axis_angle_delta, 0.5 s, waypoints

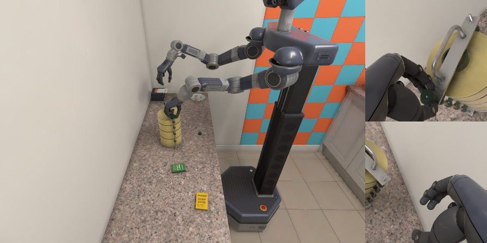R 639 -169 344, 0 0 -100, 77 64 0, 42, tips 15 19 125, 24 75 125, 6 75 125, -10 40 66, -21 39 60. L 574 100 258, 0 0 -100, -98 18 0, 18, tips 15 -28 125, 24 -60 126, 6 -63 126, -10 -40 66, -21 -40 59. Base. Camera 474 1012 872, 4 -81 -58, -100 -3 -3

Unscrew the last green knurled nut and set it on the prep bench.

right position: 0.0 0.0 0.0; gripper: 4.2; thumb: 0.0 0.0 0.0; index: 0.0 0.0 0.0; middle: 0.0 0.0 0.0; ring: 0.0 0.0 0.0; little: 0.0 0.0 0.0
left position: 0.0 0.0 -0.1; rotation: 0.00 0.00 1.00 21.6; gripper: 0.3; thumb: 0.1 -1.2 -0.3; index: -0.1 0.5 -0.2; middle: -0.1 0.8 -0.3; ring: 0.0 0.0 -0.5; little: 0.1 -0.1 -0.4
base: 0.0 0.0 0.0
